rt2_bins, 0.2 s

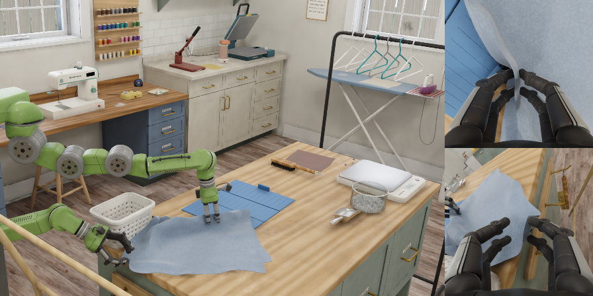R 534 264 939, 66 53 -53, 28 -83 -48, 28, tips 19 -22 146, 18 22 147, -18 22 147, -18 -22 147. L 590 652 943, 13 12 -98, 71 -70 1, 0, tips 18 5 148, 18 -10 148, -18 -7 148, -18 8 148. Camera 1706 -711 1924, -58 73 -36, 77 64 5

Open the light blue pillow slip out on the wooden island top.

0 129 129 128 128 128 128 198 128 128 128 128 128 128 128 128 128 128 128 128 128 128 128 128 128 128 255 128 128 128 128 128 128 128 128 128 128 128 128
